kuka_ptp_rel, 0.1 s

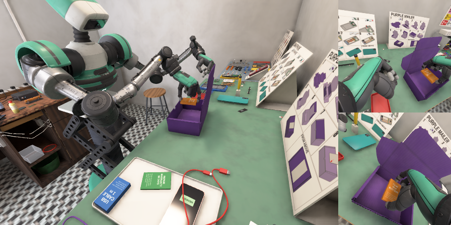R joints 72 11 -63 96 29 -99 63, 534 52 101, -1 -1 -100, 100 0 -1, 45, tips 15 6 125, 16 87 126, 6 45 63, -10 43 56, -22 42 51. L joints 41 34 3 92 75 -87 17, 563 246 157, -12 -70 -71, -98 17 0, 0, tips 21 -44 81, 17 -48 124, 6 -43 75, -10 -40 67, -22 -38 60. Torso joints 231. Base. Camera 696 -570 395, -35 80 -49, 93 36 -8

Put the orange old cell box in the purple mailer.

R: PTP_REL {A1 -1.63, A2 -0.04, A3 -1.81, A4 -1.40, A5 -1.45, A6 2.73, A7 0.92}
R: GRIP(30.3)
L: PTP_REL {A1 0.05, A2 -0.02, A3 -0.08, A4 0.09, A5 -0.07, A6 0.00, A7 0.12}
